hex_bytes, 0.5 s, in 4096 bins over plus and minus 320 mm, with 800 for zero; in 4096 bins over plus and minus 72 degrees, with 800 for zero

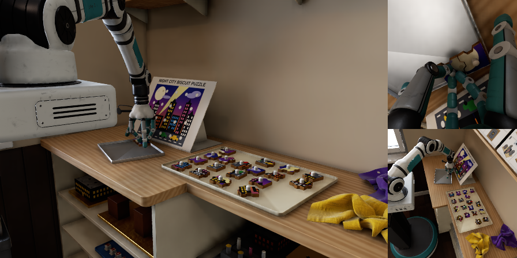R -213 343 1264, 0 100 0, 85 0 53, 9, tips 0 -12 146, 99 -32 141, 8 10 147, -8 10 146, -92 -30 144. Base. Camera 371, 0 23 97, 100 0 0

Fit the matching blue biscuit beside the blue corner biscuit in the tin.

7F680078F800800800D7F8007C88028287F57E38208248037E08258037B17E67CC800800800
